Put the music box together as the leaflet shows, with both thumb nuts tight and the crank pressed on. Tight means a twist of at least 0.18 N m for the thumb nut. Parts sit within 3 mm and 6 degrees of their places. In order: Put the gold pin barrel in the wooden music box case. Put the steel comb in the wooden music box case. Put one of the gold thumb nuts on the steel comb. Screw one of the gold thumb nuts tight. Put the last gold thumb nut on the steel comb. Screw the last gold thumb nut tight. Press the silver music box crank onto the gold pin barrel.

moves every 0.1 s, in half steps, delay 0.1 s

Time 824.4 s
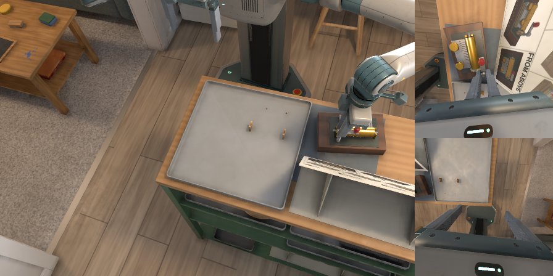C561 R465696441500600500410500543128e396667470 L566748380490599501488500401015e638703429

hold
L500498504
L500500504
L498502504
L498504504
L498506504
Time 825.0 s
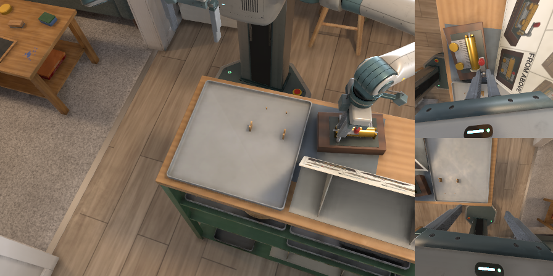C561 R465696441500600500410500543128e396667470 L566749380490599501488500401015e638704429

L500506504
L500506504
L500506504
L498504502
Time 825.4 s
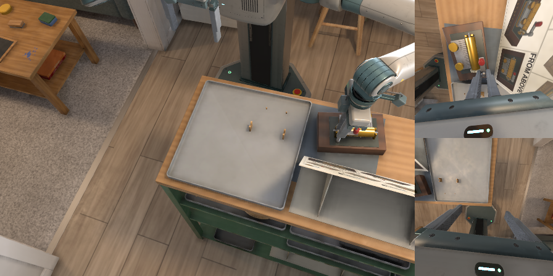C561 R465696441500600500410500543128e396667470 L566750381490599501488500401015e639704429

L498504502
L498500502502500500500
hold
hold
